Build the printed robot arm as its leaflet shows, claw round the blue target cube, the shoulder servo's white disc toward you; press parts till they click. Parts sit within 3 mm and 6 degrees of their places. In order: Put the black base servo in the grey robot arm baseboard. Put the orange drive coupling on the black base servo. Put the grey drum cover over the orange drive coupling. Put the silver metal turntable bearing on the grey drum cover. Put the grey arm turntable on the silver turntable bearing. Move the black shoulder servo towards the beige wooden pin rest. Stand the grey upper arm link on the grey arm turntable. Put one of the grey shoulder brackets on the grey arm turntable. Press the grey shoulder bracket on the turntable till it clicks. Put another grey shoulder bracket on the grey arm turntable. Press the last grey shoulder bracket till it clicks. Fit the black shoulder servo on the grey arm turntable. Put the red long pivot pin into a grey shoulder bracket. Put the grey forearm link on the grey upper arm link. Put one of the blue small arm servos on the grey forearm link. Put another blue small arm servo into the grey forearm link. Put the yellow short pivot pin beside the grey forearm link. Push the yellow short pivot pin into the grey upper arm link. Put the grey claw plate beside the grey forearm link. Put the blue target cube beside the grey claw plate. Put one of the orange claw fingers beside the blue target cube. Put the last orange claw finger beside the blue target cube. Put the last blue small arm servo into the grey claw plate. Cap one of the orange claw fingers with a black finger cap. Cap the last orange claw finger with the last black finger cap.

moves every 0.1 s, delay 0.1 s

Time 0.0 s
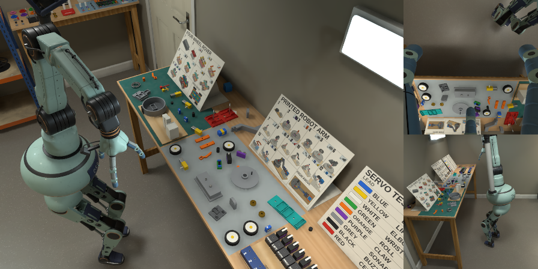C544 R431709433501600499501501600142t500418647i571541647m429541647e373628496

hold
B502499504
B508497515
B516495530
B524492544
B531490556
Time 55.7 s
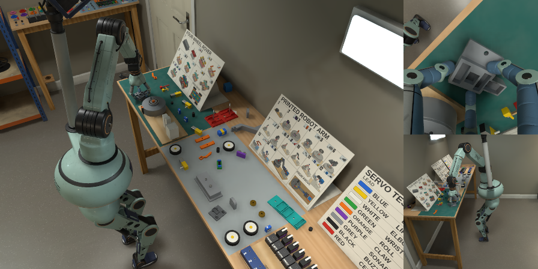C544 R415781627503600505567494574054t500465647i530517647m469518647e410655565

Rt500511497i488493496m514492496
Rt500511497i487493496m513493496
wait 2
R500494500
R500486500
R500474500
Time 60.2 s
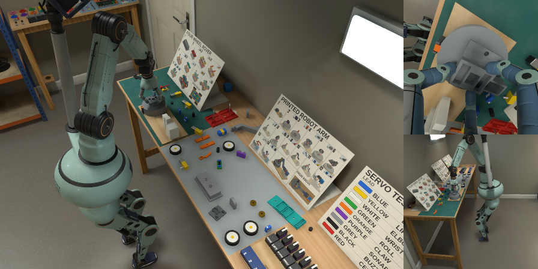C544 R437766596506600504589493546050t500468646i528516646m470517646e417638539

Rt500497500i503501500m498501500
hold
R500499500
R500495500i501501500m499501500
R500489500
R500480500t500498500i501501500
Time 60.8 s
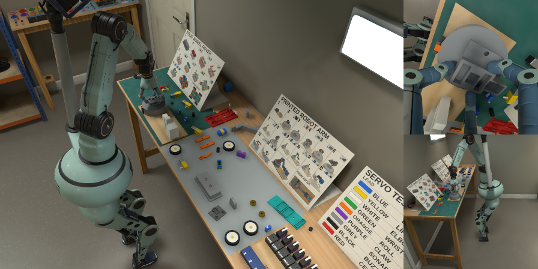C544 R437765596506600504589493546055t500465646i531518646m468518646e417637538

R500474500
R500477500i502501501m499500501
R500485500t500499501
Rm499501501
R500498501t500499500
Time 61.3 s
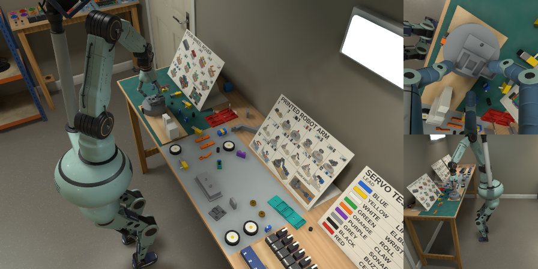C544 R437754596506600504589493546059t500463646i533519646m467519647e414634532

R500500500
hold
hold
B501502500
B502506500
B504510500
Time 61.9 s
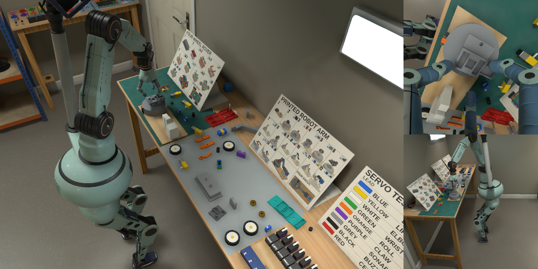C544 R437754596506600504589493546060t500462646i533519647m467519647e414634532

B506514500
B508518500
B509522500
B510525500
B512528500
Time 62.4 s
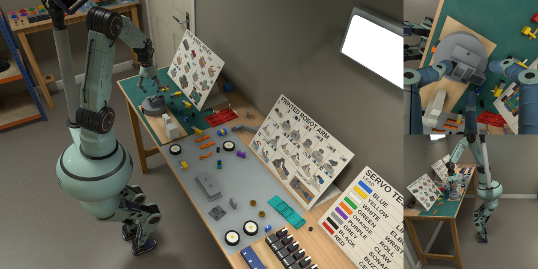C544 R436754605506600504589493546060t500462646i533519647m467519647e413634541

B513531500
B514534500
B515535500
B515536500
B515537500
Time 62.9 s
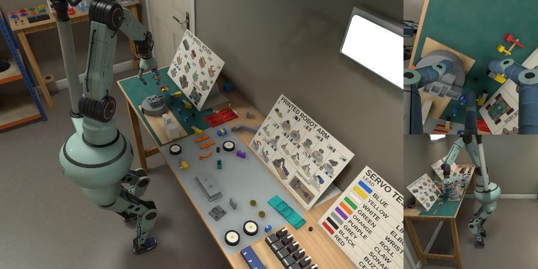C544 R434754623506600504589493546060t500462646i533519647m467519647e411634559

B516538500
B516538500
B516538500
B515538500
B515536500
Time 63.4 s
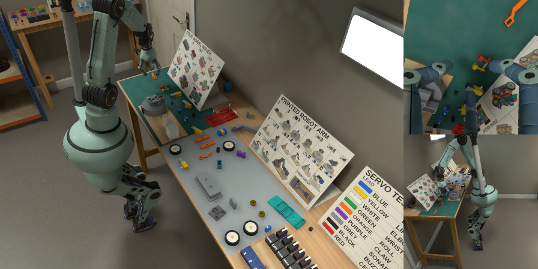C544 R432754646506600504589493546060t500462646i533519647m467519647e409634581

B514534500
B514532501
B513530501
B511527500
B509523499
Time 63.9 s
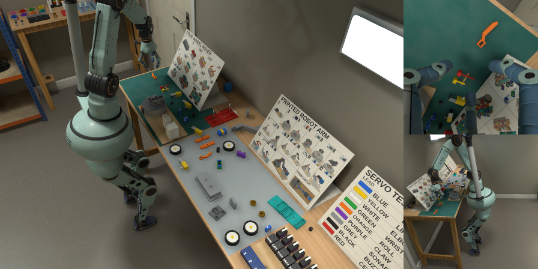C544 R430754665506600504589493546060t500462646i533519647m467519647e407634601

B508520500
B507516500
B505512500
B503508500
hold
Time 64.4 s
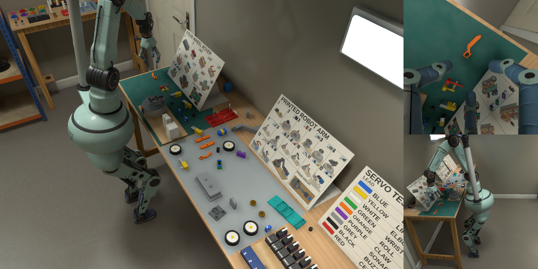C544 R429754676506600504589493546060t500462646i533519647m467519647e406634612

hold
hold
hold
hold
R501495502t500502500i498499500m503498500
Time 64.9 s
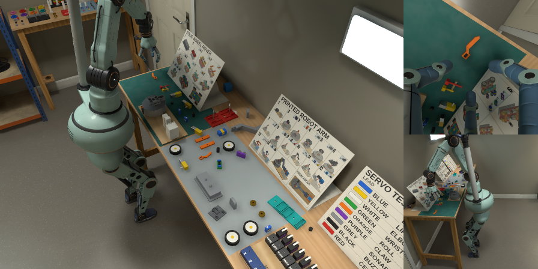C544 R429754677506600504589493546060t500462646i533519647m467519647e406634612

R504489505t500512500i490494500m511494500
R511482513501500499500i490494500
R518479522501500497500t500502500i497498500m504498499
R526477533502500495500t500505498i492495497m509495497
R532476542503499494500t500502500i498499499m503498499
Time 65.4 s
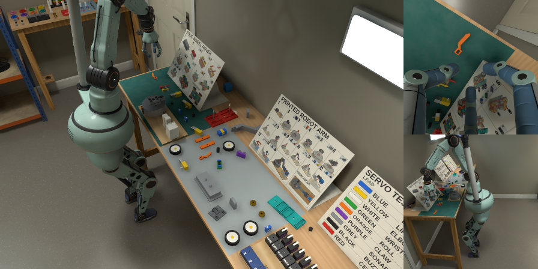C544 R434747682508600505588491546040t500472646i525514647m476514647e406634612

R536476545504499494500t500507499i493496498m507495498
R537476546504500494500t500508498i491495497m509495497
R535478544503500494500t500500501i500500501m500500501
R532482541503499494500i504502502m495503502
R527488534503499495500
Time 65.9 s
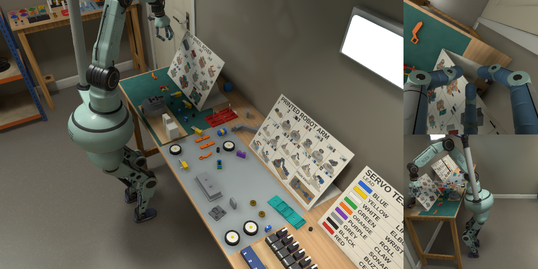C544 R453733705518598510587480546023t500479645i517510644m485509644e411641624

R522495527502500496500
R514502517t500499500
R507506508501500499500
R502505503
hold
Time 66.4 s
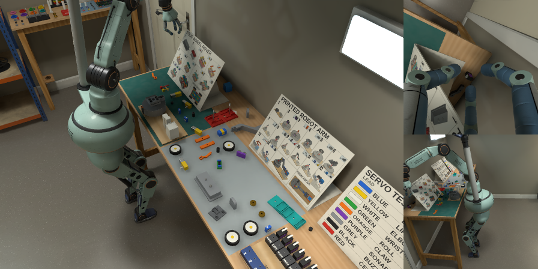C544 R463731718522597512585474546035t500474647i522513646m478513646e415648633

R500500500
hold
R500499500
R500494500t500504499i496498499m504497499
R501488500t500502500i498499500m502499500
R505477498500501502500t500504499i496498499m504498499
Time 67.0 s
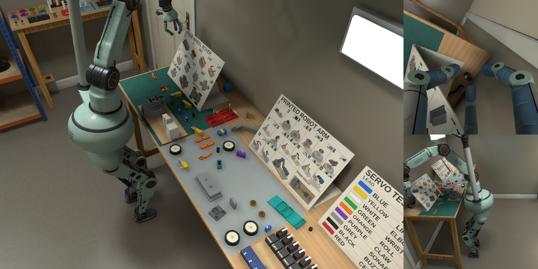C544 R463731718523597513585474546034t500475646i522512646m479512646e415648633

R512469495500502503500t500499500i501501500m499501500
R526464490501503504500t500500501i500500501m499500501
R539463486501504505500t500499501
R549470482501504506500
R554480481500504506500
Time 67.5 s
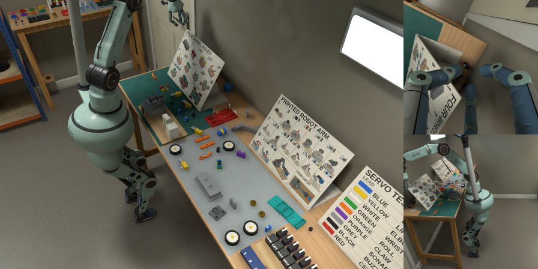C544 R474714714518598513588478542031t500476647i520512647m480512647e419648630

R554493481499504505500
R550507482498504504500
R542525485
R530541489498501501500
R518552493497500501500
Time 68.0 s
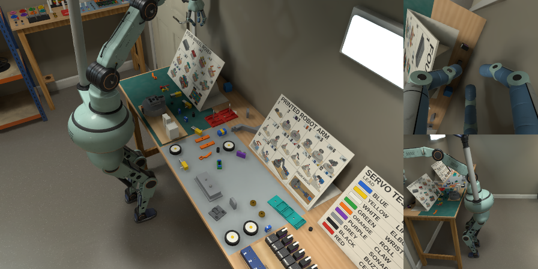C544 R500714703510599511592487536031t500476647i520512647m479511647e435660632

R509560497497500502500
R504563500497500503500
R501563500496500503500
R500559500496500503500
R500554500496500503500
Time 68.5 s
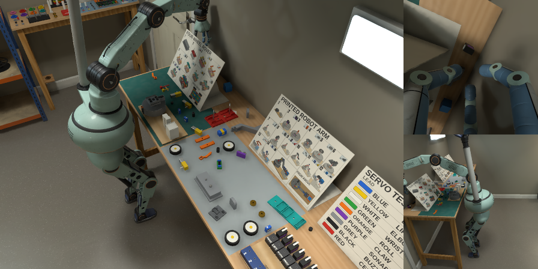C544 R505745701505600505593494537031t500476647i520511647m479511647e442671636

R500544500497500503500
R500536500
R500523500
R500514500
R500506500
